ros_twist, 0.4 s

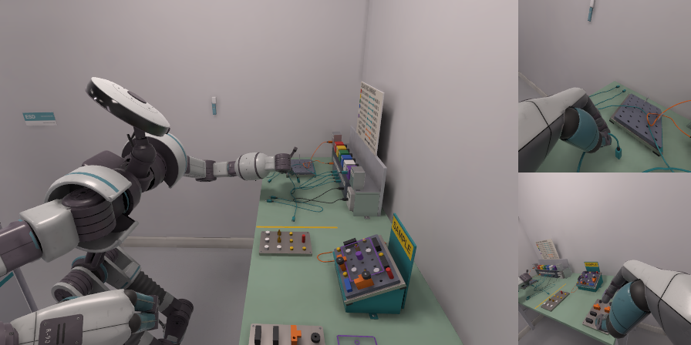R 397 -534 407, -6 70 -71, 97 21 13, 13, tips 22 34 153, 23 81 155, 8 54 93. L 573 760 85, 49 55 -68, 78 -63 5, 0, tips 22 -51 154, 26 -66 155, 9 -56 78. Base. Camera 653 -847 786, -15 91 -40, 99 14 -4

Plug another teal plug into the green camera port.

right_twist: {linear: {x: 0.000, y: 0.000, z: 0.000}, angular: {x: 0.00, y: 0.00, z: 0.00}}
right_gripper: {position: 0.013}
right_thumb: {thumb_x: 0.000, thumb_y: 0.000, thumb_z: 0.000}
right_index: {index_x: 0.000, index_y: 0.000, index_z: 0.000}
right_middle: {middle_x: 0.000, middle_y: 0.000, middle_z: 0.000}
left_twist: {linear: {x: -0.036, y: -0.026, z: -0.061}, angular: {x: 0.00, y: 0.00, z: 0.00}}
left_gripper: {position: 0.000}
left_thumb: {thumb_x: 0.000, thumb_y: 0.000, thumb_z: 0.000}
left_index: {index_x: 0.000, index_y: 0.000, index_z: 0.000}
left_middle: {middle_x: 0.000, middle_y: 0.000, middle_z: 0.000}
cmd_vel: {linear: {x: 0.000, y: 0.000}, angular: {z: 0.000}}
